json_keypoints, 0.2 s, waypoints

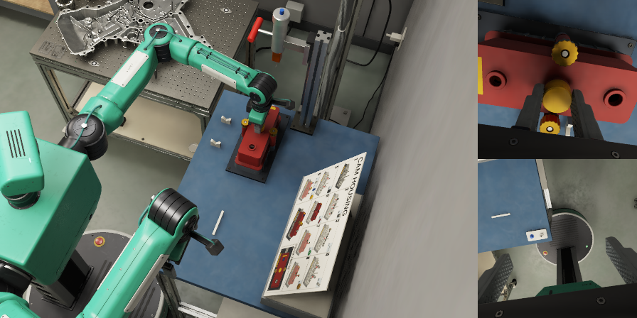R 501 -18 524, 0 0 -100, 0 -100 0, 110. L 492 582 138, 1 0 -100, 0 -100 0, 32. Base. Camera 747 -351 1672, -16 45 -88, 94 34 1
{"right": {"points": [501.3, -17.5, 643.6, 501.0, 47.3, 523.5, 501.0, -82.7, 523.7]}, "left": {"points": [491.0, 581.8, 258.3, 491.7, 555.9, 138.2, 492.0, 607.8, 138.3]}, "base": [0.0, 0.0, 0.000]}

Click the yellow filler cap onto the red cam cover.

{"right": {"points": [501.3, -17.3, 643.5, 501.0, 47.4, 523.3, 501.0, -82.6, 523.6]}, "left": {"points": [490.6, 581.5, 258.9, 491.0, 548.6, 138.9, 491.3, 614.4, 138.9]}, "base": [-0.1, -0.1, 0.000]}
